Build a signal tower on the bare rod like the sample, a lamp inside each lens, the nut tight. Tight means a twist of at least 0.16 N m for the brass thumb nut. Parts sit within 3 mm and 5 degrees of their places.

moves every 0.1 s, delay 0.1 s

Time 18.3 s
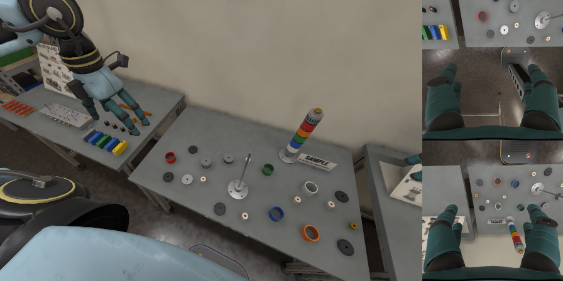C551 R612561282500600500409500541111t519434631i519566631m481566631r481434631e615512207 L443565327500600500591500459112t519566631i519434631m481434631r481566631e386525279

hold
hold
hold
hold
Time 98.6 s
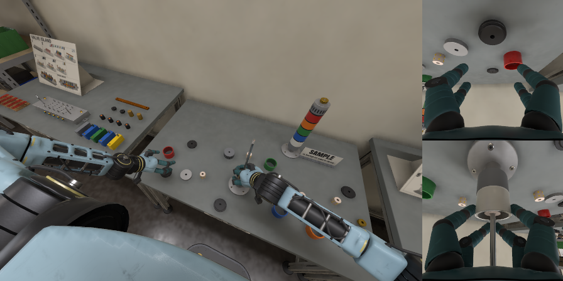C551 R531648329480574564405500469054t518466631i519536631m481508630r481492630e596596241 L446652345538574555417500556080t518549631i519452631m481452631r481548631e386549291

Rt500480500i500519500m500532501r500468501
Rt500481500i500518500m500538501r500462501
Rt500490500i500511500
Rt500502500i500500499m500517499r500483499
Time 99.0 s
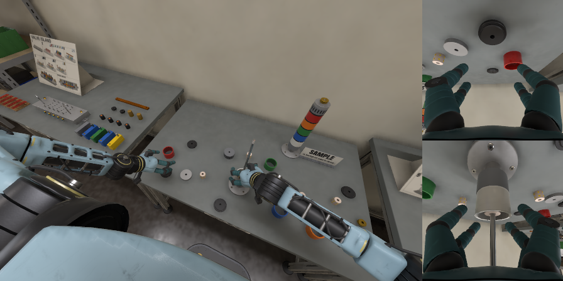C551 R531648329480574564405500469089t518448631i519553631m481541632r481459632e596596241 L446652345538574555417500556080t518549631i519452631m481452631r481548631e386549291

Ri500495500
hold
hold
Ri500499500
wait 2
R502498496
R503498491
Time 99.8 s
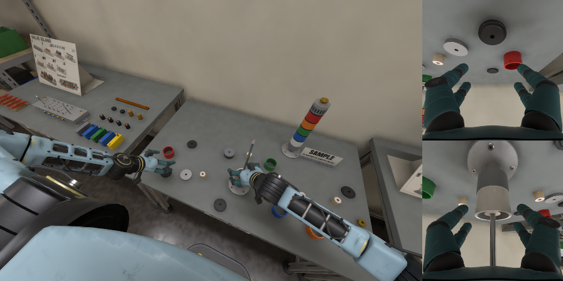C551 R531648329480574564405500469080t518452631i519548631m481548631r481452631e596596241 L446652345538574555417500556080t518549631i519452631m481452631r481548631e386549291

R506496483
R508495475
R511493467
R514493461
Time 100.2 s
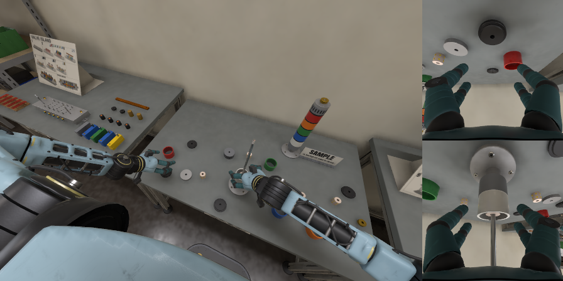C551 R533646324480574564405500470080t518452631i519548631m481548631r481452631e600596235 L446652345538574555417500556080t518549631i519452631m481452631r481548631e386549291

R520494460500503500500
R526496461500506500500
R533499468500509500500
R539502475500510500500
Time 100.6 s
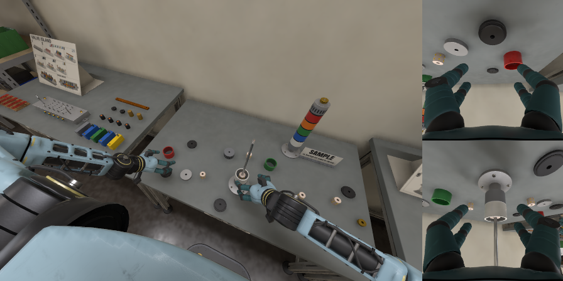C551 R538645313482574565404500472080t518452631i519548631m481548631r481452631e606594227 L446652345538574555417500556080t518549631i519452631m481452631r481548631e386549291

R543505481501510500500
R545506483501511500500
R545506485501511500500
R545506485500511500500
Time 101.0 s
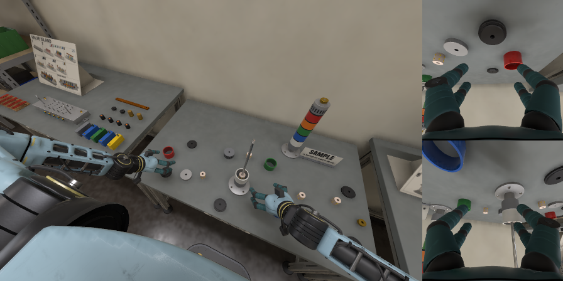C551 R554646305490574567401500485080t518452631i519548631m481548631r481452631e612588214 L446652345538574555417500556080t518549631i519452631m481452631r481548631e386549291

R541505487500509500500
R536504488500508500500
R526502491501506500500
R518501494
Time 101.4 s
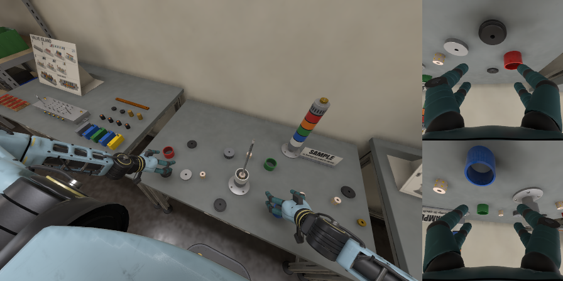C551 R566648301496574568400500494080t518452631i519548631m481548631r481452631e615584208 L445652345538574555417500556080t518549631i519452631m481452631r481548631e386549291

R509500496500502500500
hold
R501500499500501500500
hold
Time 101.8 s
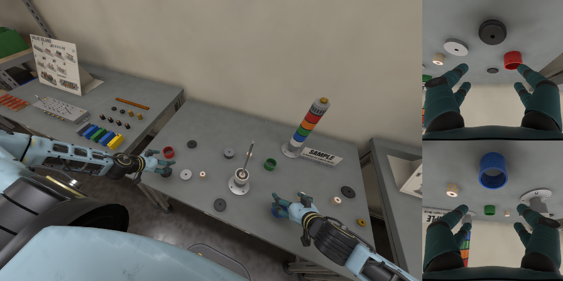C551 R570648300498573568400500498080t518452631i519548631m481548631r481452631e615582206 L445652345537574555417500556080t518549631i519452631m481452631r481548631e386549291

hold
hold
L500501499
L500504499
L500510499
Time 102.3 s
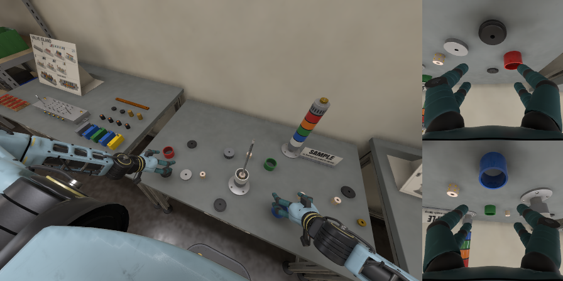C551 R570648300499573568400500498080t518452631i519548631m481548631r481452631e615582206 L445652345537574555417500556080t518549631i519452631m481452631r481548631e386550291

L499515498
L499519499501500500500
L499521499
L499522499
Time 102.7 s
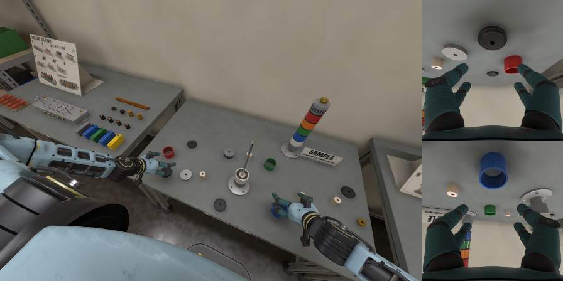C551 R570648300499573568400500498080t518452631i519548631m481548631r481452631e615582206 L445657345538574556417500556080t518549631i519452631m481452631r481548631e386556291

L500522499
L500522498501500499500
L500520498
L499516498
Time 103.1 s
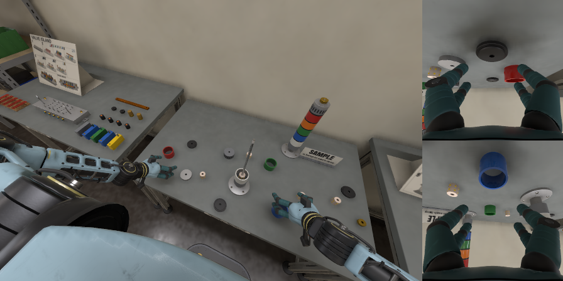C551 R570648300499573568400500498080t518452631i519548631m481548631r481452631e615582206 L445665345538573556417500556080t518549631i519452631m481452631r481548631e387563290

L500511499
L500506499
hold
hold
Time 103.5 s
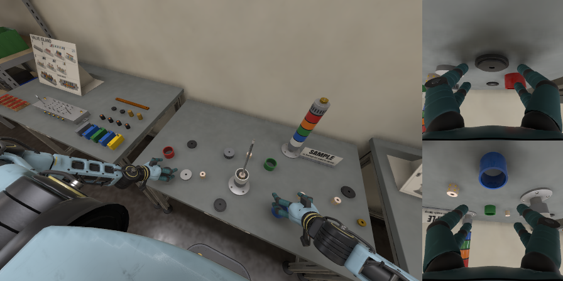C551 R570648300499573568400500498080t518452631i519548631m481548631r481452631e615582206 L445668345539573556417500556080t518549631i519452631m481452631r481548631e388566290

hold
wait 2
L501500500
hold
L502501499
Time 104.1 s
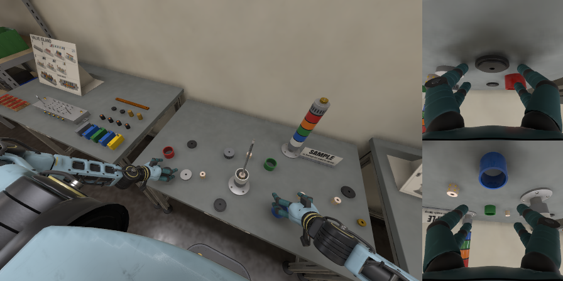C551 R570648300499573568400500498080t518452631i519548631m481548631r481452631e615582206 L445669345538573556417500556080t518549631i519452631m481452631r481548631e388566290

L501501499
hold
L500501499
hold
L500501499
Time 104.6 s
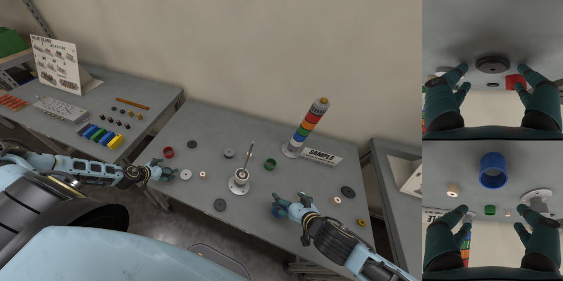C551 R571648300499573568400500498080t518452631i519548631m481548631r481452631e615582206 L446669345538573556417500556080t518549631i519452631m481452631r481548631e388566290

L500499499
hold
Lt500499500
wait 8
L500500499
hold
L500501499
hold
hold
L500499499
hold
hold
Li500499500
hold
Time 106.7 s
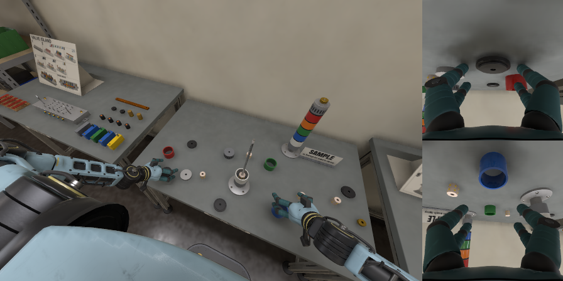C551 R570648300499573568400500498080t518452631i519548631m481548631r481452631e615582206 L446669345538573556417500556080t518548631i519452631m481452631r481548631e388566290

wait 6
Lt500495500i500505500m500505500r500495500
hold
Lt500495500i500505500m500505500r500495500
Lt500495500i500505500m500505500r500495500
Lt500495500i500505500m500505500r500495500
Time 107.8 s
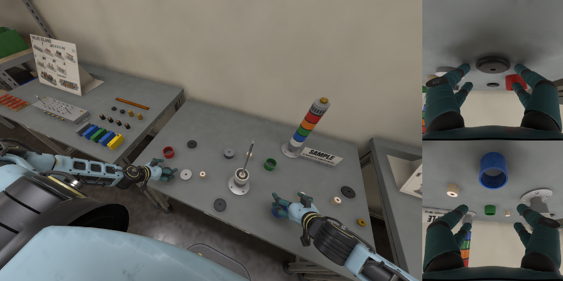C551 R570648300499573568400500498080t518452631i519548631m481548631r481452631e615582206 L446669345538573556417500556071t518543631i519456631m481456631r481544631e388566290

Lt500495500i500505500m500505500r500495500
Lt500495500i500505500m500505500r500495500
Lt500495500i500505500m500505500r500495500
Lt500495500i500505500m500505500r500495500
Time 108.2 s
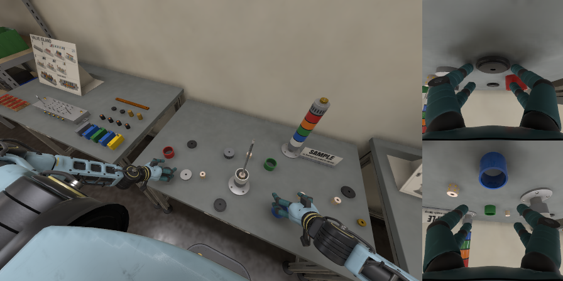C551 R570648300499573568400500498080t518452631i519548631m481548631r481452631e615582206 L446669345538573556417500556058t518536631i519462631m481462631r481538631e388566290

Lt500495500i500505500m500505500r500495500
Lt500495500i500505500m500505500r500495500
Lt501500500i500501500m500505500r500495500
Lt500501500m500505500r500495500
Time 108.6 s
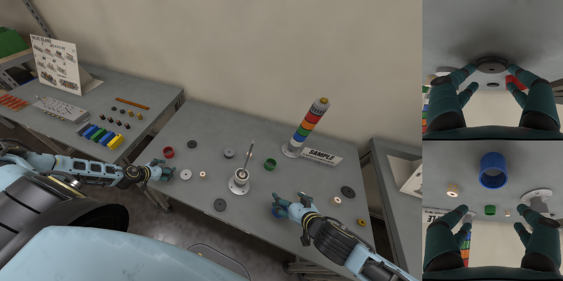C551 R570648300499573568400500498080t518452631i519548631m481548631r481452631e615582206 L446669345538573556417500556051t518532631i519465631m481467631r481533631e388566290

Lm500505500r500495500
Lm500505500r500495500
Lm500505500r500495500
Lm500505500r500495500
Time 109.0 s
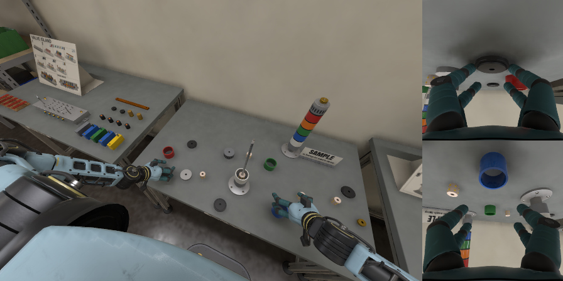C551 R570648300499573568400500498080t518452631i519548631m481548631r481452631e615582206 L446669345538573556417500556053t518533631i519465631m481473631r481527631e388566290

Lm500505500r500495500
Lm500505500r500495500
Lm500505500r500495500
Lm500505500r500495500
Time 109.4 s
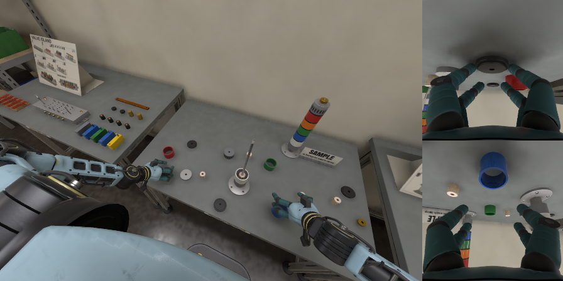C551 R570648300499573568400500498080t518452631i519548631m481548631r481452631e615582206 L446669345538573556417500556053t518533631i519465631m481478631r481522631e388566290

Lm500505500r500495500
Lm500505500r500495500
Lm500505500r500495500
Lm500505500r500495500
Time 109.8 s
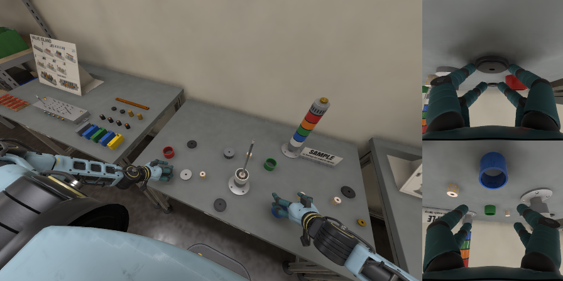C551 R570648300499573568400500498080t518452631i519548631m481548631r481452631e615582206 L446669345538573556417500556053t518533631i519465631m481484631r481516631e388566290

Lm500505500r500495500
Lm500505500r500495500
Lm500505500r500495500
Lm500505500r500495500
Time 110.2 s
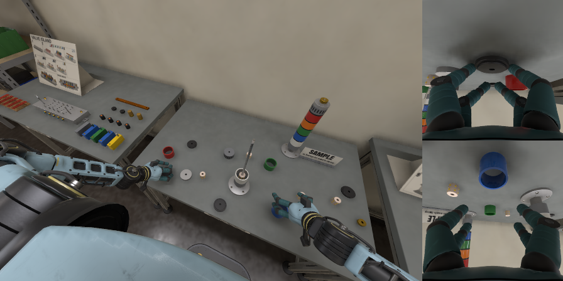C551 R570648300499573568400500498080t518452631i519548631m481548631r481452631e615582206 L446669345538573556417500556053t518533631i519465631m481490631r481510631e388566290

Lm500505500r500495500
Lt500497499i500505499m500503498r500496498
Lt500494499i500509499m500506496r500494496
hold
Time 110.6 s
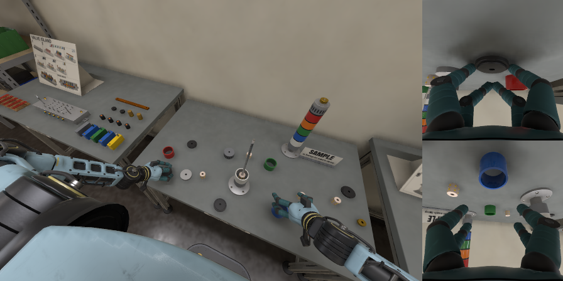C551 R570648300499573568400500498080t518452631i519548631m481548631r481452631e615582206 L446669345538573556417500556051t518533631i519465631m481493631r481507631e388566290

Li500509499m500506497r500494497
hold
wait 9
L500497499
L500493499
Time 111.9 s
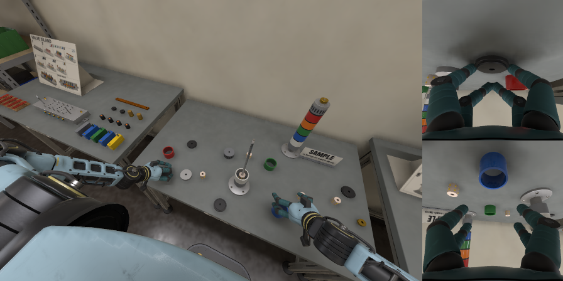C551 R570648300499573568400500498080t518452631i519548631m481548631r481452631e615582206 L446669345538573556417500556050t518532631i519466631m481494630r481506630e388566290

L500490499
L500489499
L500489499
L500490500
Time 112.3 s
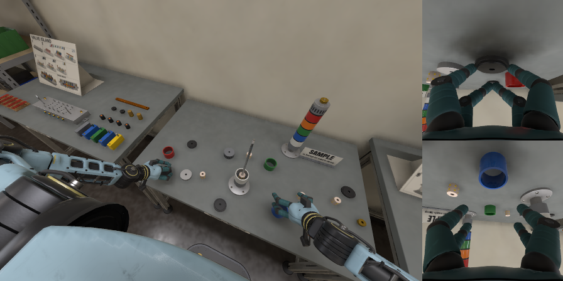C551 R570648300499573568400500498080t518452631i519548631m481548631r481452631e615582206 L446666345538573556417500556050t518532631i519466631m481494630r481506630e387564290

L500493500
L500496500
hold
hold
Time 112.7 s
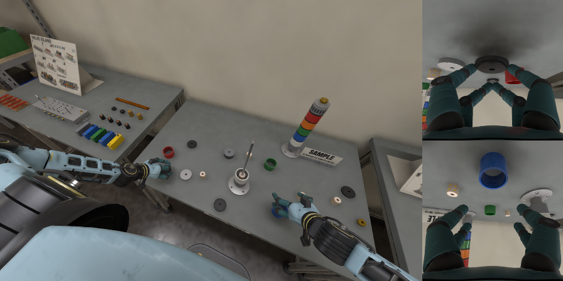C551 R570648300499573568400500498080t518452631i519548631m481548631r481452631e615582206 L446664345538573556417500556050t518532631i519466631m481494630r481506630e387562291

hold
L500494499
L500488499
L501477499
L503467498
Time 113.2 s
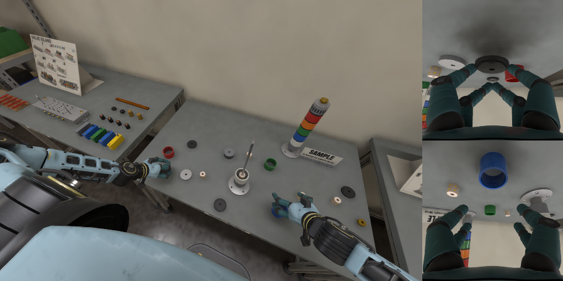C551 R570648300499573568400500498080t518452631i519548631m481548631r481452631e615582206 L446662345538573556417500556050t518532631i519466631m481494630r481506630e387560291

L510459498500502500500
L518455497500505500500t500494499i500510499m500507497r500492497
L527455496500507500500t500492499i500512498m500509496r500491496
L531456496500508500500t500491499i500514498m500511496r500489496
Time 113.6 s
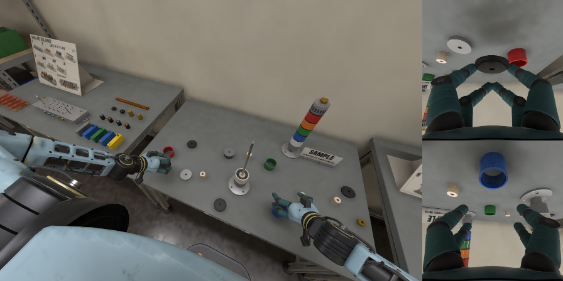C551 R571648300499573568400500498080t518452631i519548631m481548631r481452631e615582206 L450647345540573555420499559049t518532631i519466631m481494630r481506630e386547291

L534458496500509500500t500490498i500515497m500512494r500488494
L535459496500509500500t500489498i500517496m500513493r500486493
L535460495500509499500i500518497m500514493
L535460494500509499500t500491498i500515497m500512494r500488494
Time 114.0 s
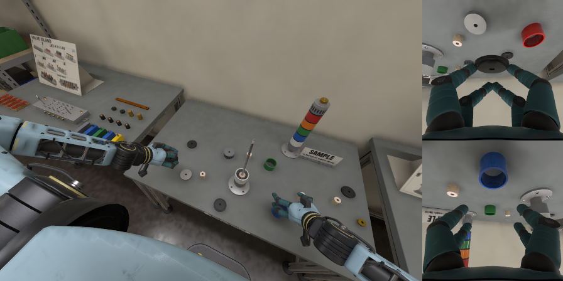C551 R570648300499573568400500498080t518452631i519548631m481548631r481452631e615582206 L462633343545574551426499567048t518531631i519467631m481494630r481505630e388539292

L535461493500509499500t500492499i500513498m500510496r500490495
L535461493500508500500t500491498i500515497m500512494r500488494
L535461493500508500500t500490498i500517497m500513493r500487493
L535460494500508500500t500489498i500518497m500514493r500486493
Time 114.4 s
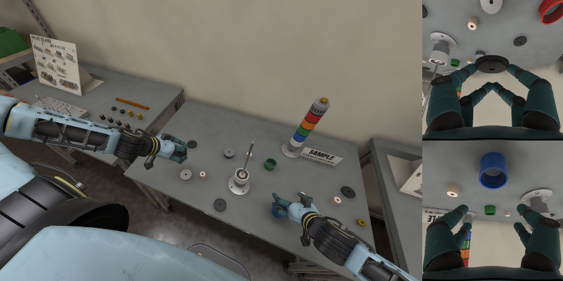C551 R570648300499573568400500498080t518452631i519548631m481548631r481452631e615582206 L472622342549574547431500573048t518531631i519467631m481494630r481505630e391533294

L535459495500509499500
L535458496501509499500
L535458496501509499500
L536459496500509500500
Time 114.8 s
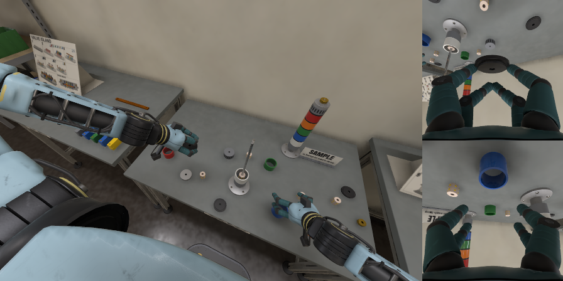C551 R570648300499573568400500498080t518452631i519548631m481548631r481452631e615582205 L485607340553574542439499579048t518531631i519467631m481494630r481505630e400517298

L537460495500509500500
L537461494500509499500
L534464494500508499500t500491498i500514496m500517492r500483492
L530467495500507499500t500494499i500508498m500518492r500482492
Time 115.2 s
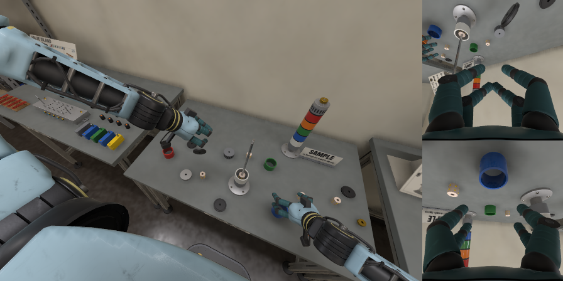C551 R570648300499573568400500498080t518452631i519548631m481548631r481452631e615582205 L497594338557574536447499585021t518520629i519483628m481494630r481505630e414502296

L498501499500500500500t500500503i500499503m500501501r500499501
Lt500501503i500498504
Lt500499502i500499503m500502500
Lt500496500i500502501
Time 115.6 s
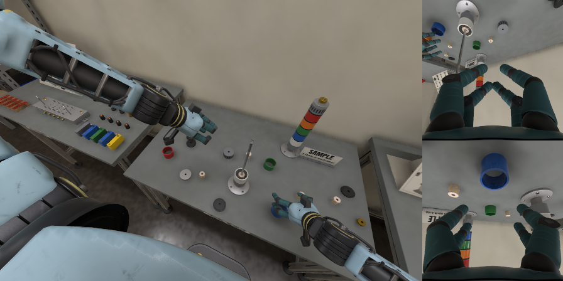C551 R571648299499573568400500499080t518452631i519548631m481548631r481452631e615582205 L498594339557574535448499586019t518519631i519484631m481493632r481507632e414501296

Lt500495500i500504500
L501499498t500495500i500505500
Lt500495500
Lt500495500i500504500
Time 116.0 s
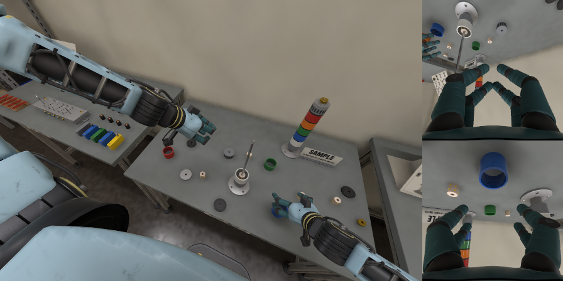C551 R571648300499573568400500498080t518452631i519548631m481548631r481452631e615582205 L497594338557574536447499585008t518513631i519488631m481493632r481507632e414502296

Lt500495500i500505500
Lt500495500
Lt500495500i500505500
Lt500499499i500502499m500505498r500495498
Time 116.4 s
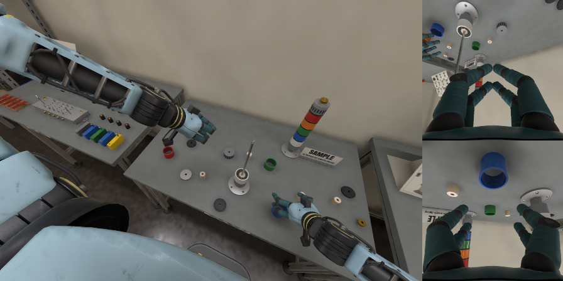C551 R570648300499573568400500498080t518452631i519548631m481548631r481452631e615582205 L497594338557574536447499585000t518507631i519493631m481493632r481507632e414502296

Lt500495497i500508496m500511495r500488495
Lt500491496i500514493m500517492r500483492
Lt500490495i500516492m500518490r500481490
Li500515493m500518490
hold
Lt500498499i500508497m500511495r500489495
Lt500515505i500486505m500488504r500511503
Lt500537507i500468506m500460505r500540505
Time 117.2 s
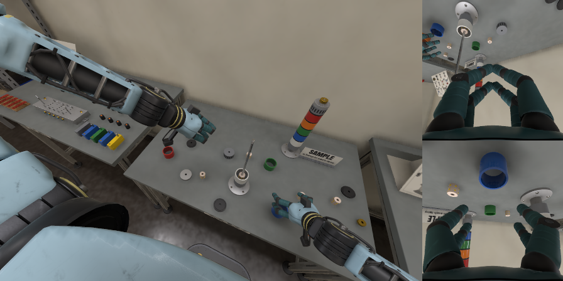C551 R570648300499573568400500498080t518452631i519548631m481548631r481452631e615582205 L497594338557574536447499585000t518509631i519493631m481493632r481507632e414502296

Lt500549502i500445502m500450502r500554501
Li500458499m500452496r500542498
Lt500526495i500467495m500469494r500530494
Lt500514496i500483495r500516495
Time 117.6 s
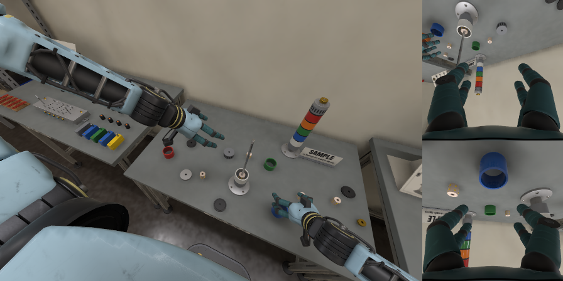C551 R570648300499573568400500498080t518452631i519548631m481548631r481452631e615582205 L497594338557574536447499585098t518558634i519444634m481441634r481557634e414502296

hold
hold
L499498502501499499500
L497493512502497497500
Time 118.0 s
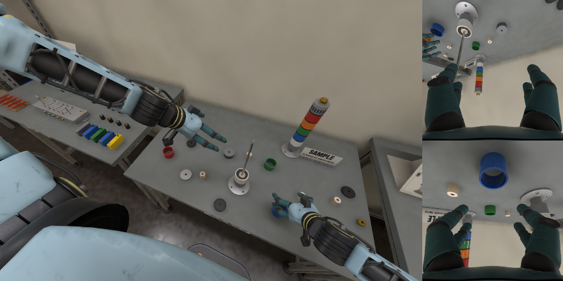C551 R570648300499573568400500498080t518452631i519548631m481548631r481452631e615582205 L497594339557574536447499585112t518566631i519434631m481435631r481566631e414502296

L493485527505493494500
L486475545508489491500
L476467562511484488500e466527495
L463462575512480486500e458538494
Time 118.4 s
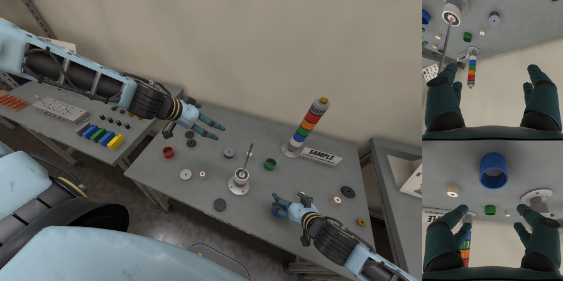C551 R570648300499573568400500498080t518452631i519548631m481548631r481452631e615582206 L493587352559566547438498579112t518566631i519434631m481434631r481566631e407506295

L449463583513476484500e454552494
L436470586511473482500e454565495
L425485585509470482500e458577497
L421505579505469482500e467588501
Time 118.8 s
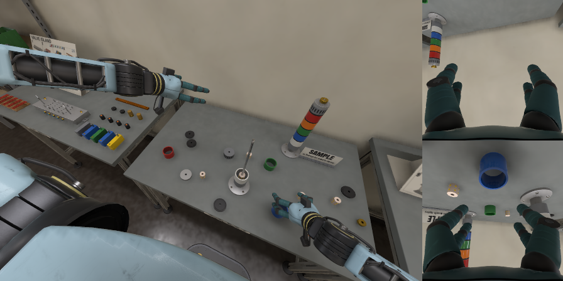C551 R570648300499573568400500498080t518452631i519548631m481548631r481452631e615582205 L474576380553548570419504558112t518566631i519434631m481434631r481566631e393524292

L424529570501470484500e478595504
L433555559496472489500e492600508
L448580548491475495500e508599514
L470598536486479503500e524592520
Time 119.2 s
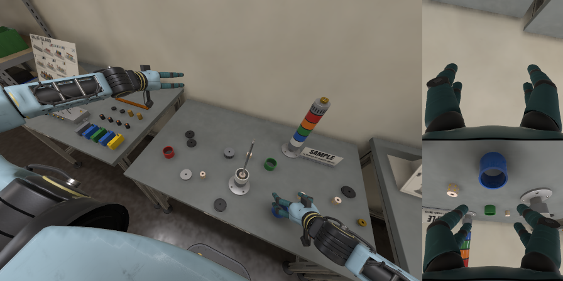C551 R570648300499573568400500498080t518452631i519548631m481548631r481452631e616582205 L450590402535543583406518530112t518566631i519434631m481434631r481566631e388553294

L498606523483486508500e538581525
L523601511482492512500e547567527
L542589502483498514500e552553527
L550571497486502514500e551540526
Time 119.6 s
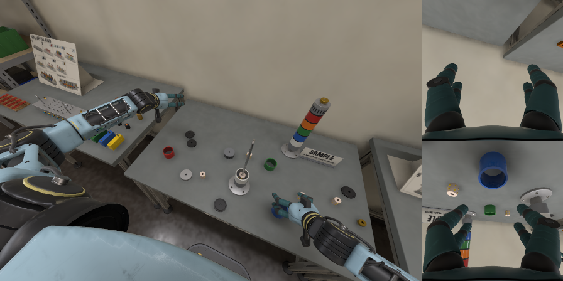C551 R571648300499573568400500498080t518452631i519548631m481548631r481452631e616582205 L452624409520562576402512516112t518566631i519434631m481434631r481566631e402577302

L550553494489505513500
L543536493492506511500
L532522494494505508500
L519511496
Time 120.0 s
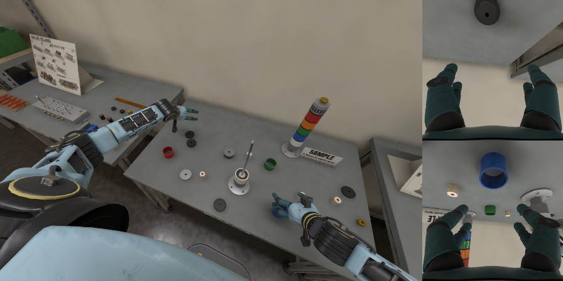C552 R570652298498573568400500497080t518452631i519548631m481548631r481452631e616586204 L463643404515571569402502519112t518566631i519434631m481434631r481566631e411588304

hold
hold
hold
Lt500499500i500502500m500501500r500499500
L500502499t500488500i500512500m500512500r500488500
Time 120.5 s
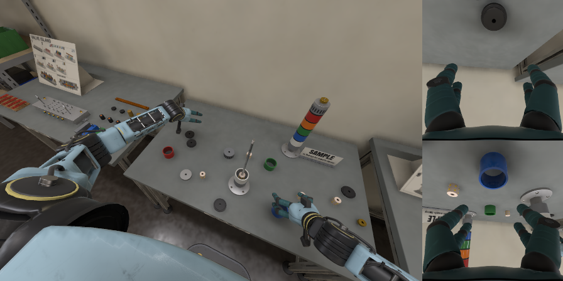C551 R570648300499573568400500498080t518452631i519548631m481548631r481452631e615582205 L469641407515573567402500521112t518566631i519434631m481434631r481566631e416586309

L500505499i500512500r500488500
L500512499t500489500i500511500m500510500r500489500
L499518499t500489500i500511500m500510500r500489500
L500523499t500488496i500511498m500510499r500489498
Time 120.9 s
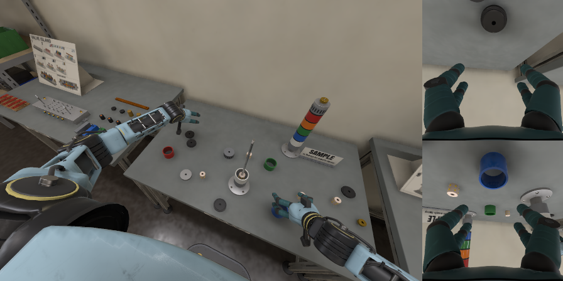C551 R570648300499573568400500498080t518452631i519548631m481548631r481452631e615582205 L469644407515573567402500521086t518551631i519448631m481447632r481552631e417587309

L499525499t500490494i500511494m500510496r500489494
L500526499t500495495i500505498m500507495r500495499
L500526498t500499499i500503498r500497498
L500525498t500496499i500506499m500505502r500494499
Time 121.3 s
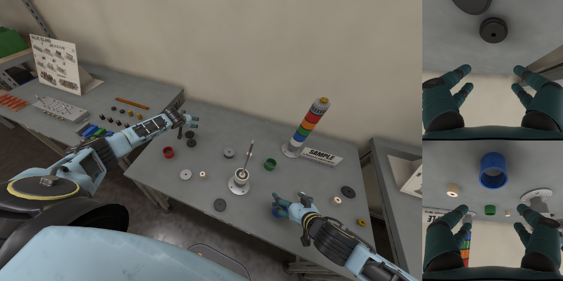C551 R570648300499573568400500498080t518452631i519548631m481548631r481452631e615582205 L469653407515573567402500522067t518541626i519458628m481458628r481543629e421590309

L500524498t500500499i500501498m500501498r500498497
L499519499i500500498
L499513499t500502500
L499507499
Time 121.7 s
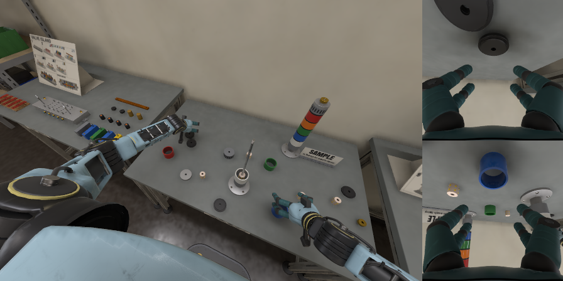C551 R570648300499573568400500498080t518452631i519548631m481548631r481452631e615582205 L468660407515573567402500521065t518541625i519459626m481459626r481540626e424592308

hold
hold
L500499499
hold
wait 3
